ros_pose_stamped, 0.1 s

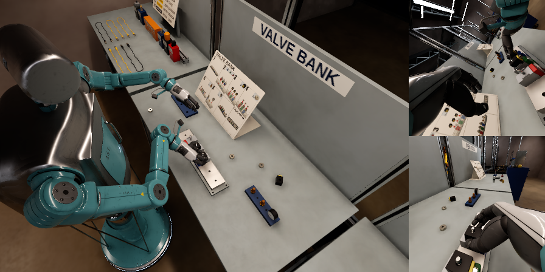R 468 27 88, 65 16 -75, 26 -97 2, 35, tips 15 22 125, 24 72 125, 6 72 126. L 480 259 173, 50 -19 -84, -45 78 -44, 35, tips 15 -22 124, 24 -71 125, 7 -72 126. Base. Camera 328 -525 977, 16 59 -79, 97 -26 0
right_pose: {position: {x: 0.4677, y: 0.0266, z: 0.0882}, orientation: {x: -0.926, y: -0.124, z: -0.354, w: 0.037}}
right_gripper: {position: 0.0351}
right_thumb: {thumb_x: 0.0149, thumb_y: 0.0218, thumb_z: 0.1247}
right_index: {index_x: 0.0237, index_y: 0.0718, index_z: 0.1253}
right_middle: {middle_x: 0.0064, middle_y: 0.0719, middle_z: 0.1258}
left_pose: {position: {x: 0.4800, y: 0.2587, z: 0.1727}, orientation: {x: -0.286, y: 0.916, z: -0.171, w: 0.222}}
left_gripper: {position: 0.0346}
left_thumb: {thumb_x: 0.0153, thumb_y: -0.0220, thumb_z: 0.1242}
left_index: {index_x: 0.0237, index_y: -0.0715, index_z: 0.1253}
left_middle: {middle_x: 0.0067, middle_y: -0.0717, middle_z: 0.1256}
base: {forward: 0.0000, left: 0.0000, turn_left: 0.000}

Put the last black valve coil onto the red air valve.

right_pose: {position: {x: 0.4668, y: 0.0269, z: 0.0891}, orientation: {x: -0.926, y: -0.124, z: -0.353, w: 0.037}}
right_gripper: {position: 0.0353}
right_thumb: {thumb_x: 0.0151, thumb_y: 0.0211, thumb_z: 0.1247}
right_index: {index_x: 0.0237, index_y: 0.0720, index_z: 0.1253}
right_middle: {middle_x: 0.0063, middle_y: 0.0713, middle_z: 0.1257}
left_pose: {position: {x: 0.4797, y: 0.2589, z: 0.1729}, orientation: {x: -0.286, y: 0.916, z: -0.171, w: 0.222}}
left_thumb: {thumb_x: 0.0154, thumb_y: -0.0218, thumb_z: 0.1242}
left_index: {index_x: 0.0236, index_y: -0.0712, index_z: 0.1252}
base: {forward: 0.0000, left: -0.0001, turn_left: 0.000}
